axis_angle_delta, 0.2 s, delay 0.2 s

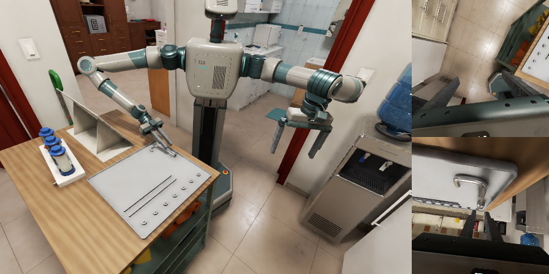R 361 -192 61, 47 76 -44, -85 53 0, 26. L 587 345 298, 0 0 -100, 0 -100 0, 128. Base. Camera 1141 53 727, -80 -4 -60, -11 99 8

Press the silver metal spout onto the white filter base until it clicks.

right position: 0.0 -0.1 -0.6; rotation: -0.57 -0.28 -0.77 0.4; gripper: 2.1
left position: 0.0 0.0 0.0
base: 0.0 0.0 0.0
